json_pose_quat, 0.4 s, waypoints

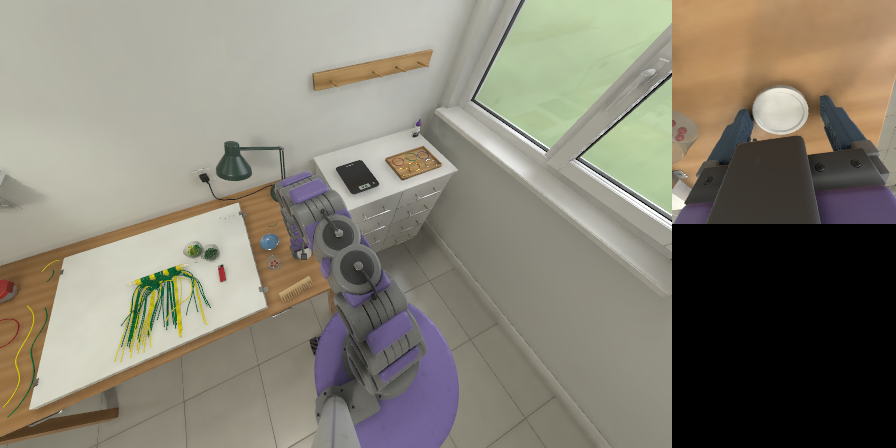R 534 68 15, 0 0 -100, 0 -100 0, 87. Camera 40 115 981, 51 -21 -84, -38 -92 0
{"arm": {"position": [0.534, 0.068, 0.015], "rotation": [0.001, 1.000, 0.000, 0.001], "gripper": 0.087}}

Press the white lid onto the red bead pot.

{"arm": {"rotation": [0.002, 1.000, 0.000, 0.000], "gripper": 0.034}}
